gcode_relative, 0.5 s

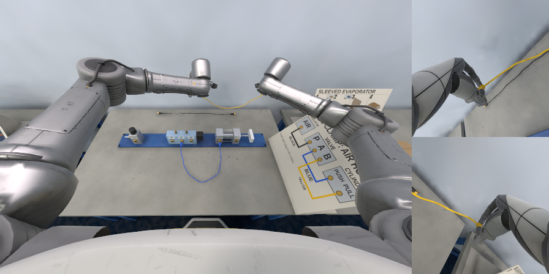R 803 -362 228, 0 -43 -90, 100 0 0, 0, tips 18 40 122, 19 63 123, 7 49 67, -11 47 59. L 800 96 225, -1 42 -91, -100 0 1, 0, tips 18 -41 122, 19 -64 123, 7 -48 67, -11 -47 60. Base. Head 0 53. Camera 138 7 712, 59 0 -81, 0 -100 1

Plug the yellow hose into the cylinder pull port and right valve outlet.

T1 G91 G1 X-2.2 Y-4.7 Z-0.1 A0.3 B-0.1 C0.0 S0.0
T2 G91 G1 X-2.4 Y-4.9 Z2.6 A0.3 B-0.1 C0.0 S0.5
M100 (base) -29.7 -45.1 0.4
